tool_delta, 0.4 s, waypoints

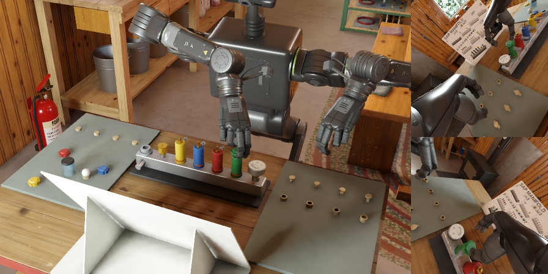R 88 742 1062, 0 100 0, 15 0 -99, 44, tips 15 17 124, 24 76 126, 7 77 126, -10 40 66, -21 39 59. L 321 734 1058, 0 100 0, 70 0 71, 29, tips 15 -25 124, 23 -68 125, 6 -69 125, -10 -40 66, -22 -39 60. Base. Camera 896, 0 56 83, 100 0 0

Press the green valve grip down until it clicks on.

R499512506500500500499t500500500i500500500m500500500r500500500l500500500 L500500500500499501499t500500500m500500500r500499500l500500500 B500500500
